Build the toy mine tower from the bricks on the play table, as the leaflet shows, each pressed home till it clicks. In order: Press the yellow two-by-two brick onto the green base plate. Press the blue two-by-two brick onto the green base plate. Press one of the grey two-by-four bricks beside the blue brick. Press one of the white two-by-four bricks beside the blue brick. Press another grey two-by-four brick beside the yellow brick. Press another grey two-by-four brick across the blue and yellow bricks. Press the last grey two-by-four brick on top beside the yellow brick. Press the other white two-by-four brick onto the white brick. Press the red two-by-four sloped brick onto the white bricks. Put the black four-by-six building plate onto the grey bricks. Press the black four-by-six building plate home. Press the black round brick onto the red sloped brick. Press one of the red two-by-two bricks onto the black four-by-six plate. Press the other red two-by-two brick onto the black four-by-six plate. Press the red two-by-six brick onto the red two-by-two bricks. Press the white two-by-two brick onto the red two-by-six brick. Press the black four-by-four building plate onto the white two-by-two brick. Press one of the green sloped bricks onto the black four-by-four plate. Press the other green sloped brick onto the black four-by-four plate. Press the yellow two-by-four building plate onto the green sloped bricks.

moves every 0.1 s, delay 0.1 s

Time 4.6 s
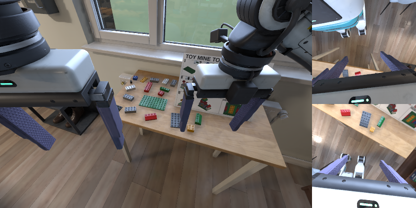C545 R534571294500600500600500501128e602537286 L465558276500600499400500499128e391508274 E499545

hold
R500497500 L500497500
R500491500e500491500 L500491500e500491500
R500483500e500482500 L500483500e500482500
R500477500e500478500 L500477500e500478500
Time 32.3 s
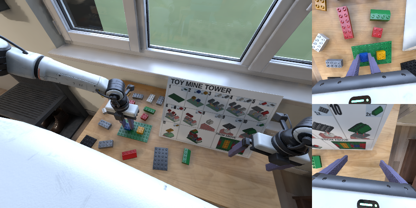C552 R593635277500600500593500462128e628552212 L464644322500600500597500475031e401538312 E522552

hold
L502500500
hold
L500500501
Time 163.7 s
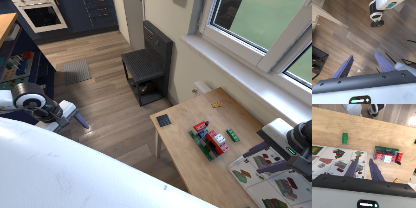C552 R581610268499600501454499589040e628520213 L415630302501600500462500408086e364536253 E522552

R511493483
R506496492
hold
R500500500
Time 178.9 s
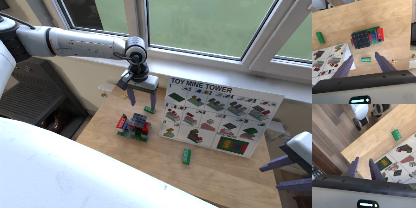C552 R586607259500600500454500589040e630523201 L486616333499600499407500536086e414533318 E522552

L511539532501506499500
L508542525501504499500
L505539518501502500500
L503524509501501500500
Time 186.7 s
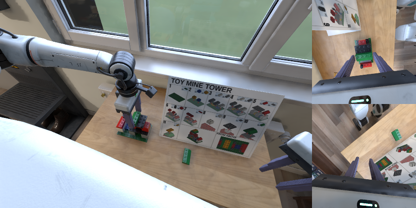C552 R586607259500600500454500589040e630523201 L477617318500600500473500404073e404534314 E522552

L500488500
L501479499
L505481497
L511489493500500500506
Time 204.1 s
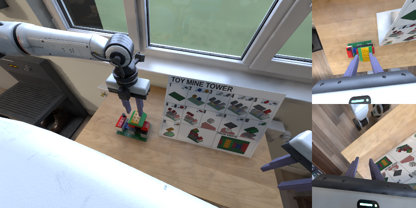C552 R586605259500600500454500589040e630522200 L477606319500600501596500472041e403529313 E522552

L468496535
L469498536e484498488
L469503536
L468505535
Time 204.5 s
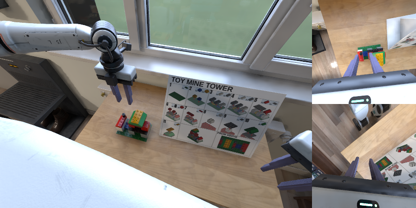C552 R586605259500600500454500589040e630522200 L464604333501600500596499472041e394529307 E522552

L466504534
L466501534
L470501532
L476501528
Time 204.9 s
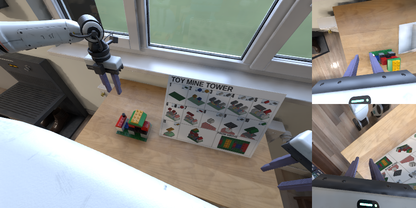C552 R586605259500600500454500589040e630522200 L450606349501600500596499472041e390530304 E522552

L484501520
L491501512
L496501506
hold
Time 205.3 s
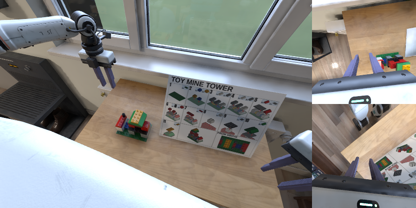C552 R586605259500600500454500589040e630522200 L442606358501600500596499472041e390531304 E522552

hold
hold
hold
hold
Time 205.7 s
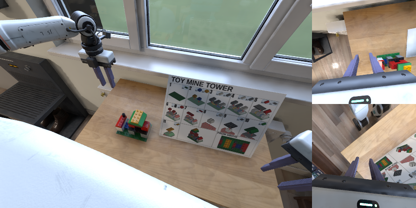C552 R586605259500600500454500589040e630522200 L442606359500600500596500472041e391531304 E522552

hold
hold
hold
hold
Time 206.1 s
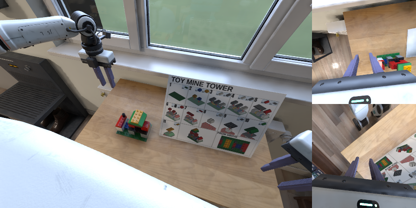C552 R586605259500600500454500589040e630522200 L442606359500600501596500472041e391531304 E522552

hold
hold
hold
hold
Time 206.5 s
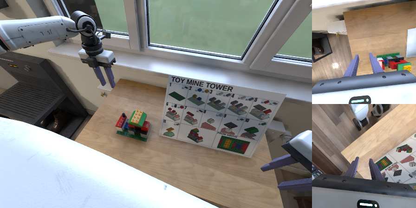C552 R586605259500600500454500589040e630522200 L442606359500600501596500472041e391531304 E522552

done
